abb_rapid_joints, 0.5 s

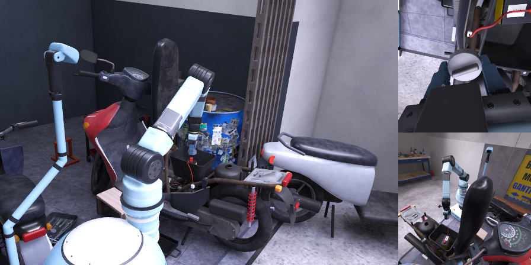R joints -8 51 24 95 -29 41 -75, 794 287 749, -1 0 -100, 85 53 -1, 54. Camera -631 -955 1674, 70 59 -39, 66 -74 7
MoveAbsJ [-7.5,50.6,24.4,95.5,-29.0,40.7,-75.3], vmax, fine, tool0;
g_MoveTo 54.4;

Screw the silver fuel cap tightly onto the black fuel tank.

MoveAbsJ [1.1,55.8,27.7,83.6,-31.1,48.8,-94.1], vmax, fine, tool0;
g_MoveTo 44.6;
